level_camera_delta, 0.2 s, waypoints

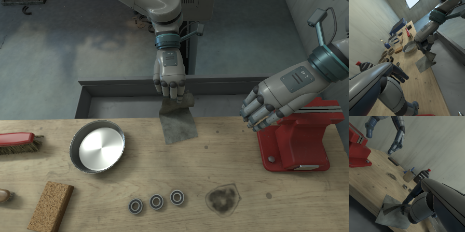R -7 456 268, 2 94 -35, 7 -35 -94, 0, tips 14 38 122, 18 50 119, 7 33 70, -8 29 64, -17 31 56. L 176 386 202, 0 100 0, 94 0 35, 60, tips 15 -10 122, 21 -85 123, 4 -85 123, -13 -85 119, -28 -87 105. Camera 1438, -3 90 43, 100 4 0

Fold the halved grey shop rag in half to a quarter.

R498513475508491501500t505530484i506475486m500499501r500500499l501500501 L500500500500500500501t500500500i500500500m500500500r500500500l500500500
